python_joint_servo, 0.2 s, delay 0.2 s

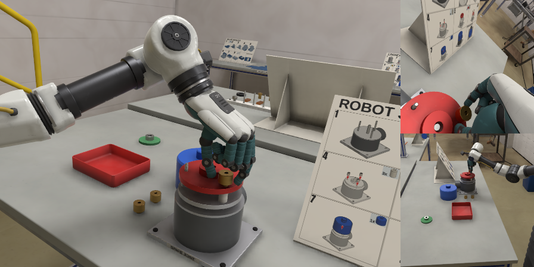R joints 47 42 62 0 -90 51, 497 -662 152, -1 -1 -100, 23 -97 0, 18, tips 15 24 124, 15 70 125, 7 44 74, -10 40 66, -21 39 60. Torso joints 335. Base. Camera 79 -900 387, 77 54 -33, 60 -80 8
arm.servo_j([0.827, 0.726, 1.085, -0.007, -1.567, 0.888])
arm.gripper.move(0.018)
arm.move_thumb(0.015, 0.024, 0.124)
arm.move_index(0.015, 0.070, 0.125)
arm.move_middle(0.007, 0.044, 0.074)
arm.move_ring(-0.010, 0.040, 0.066)
arm.move_little(-0.021, 0.039, 0.060)
torso.move(0.335)
base.move(0.000, 0.000, 0.000)

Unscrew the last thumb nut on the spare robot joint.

arm.servo_j([0.830, 0.723, 1.080, -0.011, -1.568, 0.883])
arm.gripper.move(0.013)
arm.move_thumb(0.015, 0.028, 0.124)
arm.move_index(0.015, 0.065, 0.125)
arm.move_middle(0.007, 0.043, 0.074)
base.move(0.000, 0.000, 0.001)
